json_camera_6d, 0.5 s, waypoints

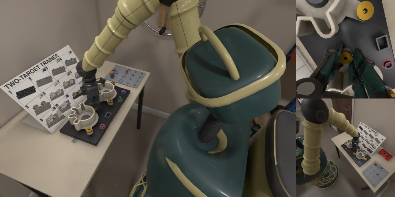R -299 28 866, -9 71 70, 52 64 -57, 25. Base. Camera 737, 9 -70 -70
{"arm": {"position": [-0.299, 0.028, 0.866], "rotation": [0.849, -0.312, 0.426, 0.519, 0.636, -0.571], "gripper": 0.025}, "base": [0.000, 0.000, 0.000]}

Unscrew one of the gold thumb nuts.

{"arm": {"position": [-0.299, 0.026, 0.864], "rotation": [0.763, -0.403, 0.505, 0.640, 0.582, -0.502], "gripper": 0.000}, "base": [0.000, 0.000, 0.000]}
